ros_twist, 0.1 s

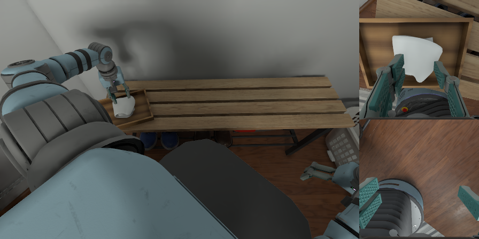R 455 -212 599, 0 0 -100, 0 -100 0, 120. L 252 578 555, 1 -1 -100, 88 -47 1, 50. Camera 83 47 1187, 36 35 -86, 69 -72 -1

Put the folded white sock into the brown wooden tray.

right_twist: {linear: {x: 0.000, y: 0.000, z: 0.000}, angular: {x: 0.00, y: 0.00, z: 0.00}}
right_gripper: {position: 0.120}
left_twist: {linear: {x: 0.000, y: 0.000, z: 0.000}, angular: {x: 0.00, y: 0.00, z: 0.00}}
left_gripper: {position: 0.050}
